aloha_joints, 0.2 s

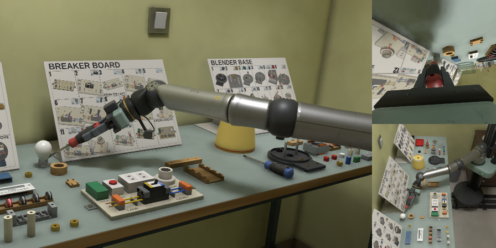R joints -2 86 -80 32 -54 -51 -60, 932 -129 93, 81 19 -56, -22 98 0, 33. Torso joints 452. Camera 601 1122 500, 5 -96 -27, -99 -7 9
[-0.034, 1.500, -1.395, 0.561, -0.949, -0.890, -1.052, 0.30, 0.452]

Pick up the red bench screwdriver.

[-0.051, 1.496, -1.391, 0.592, -0.943, -0.895, -1.068, 0.00, 0.452]
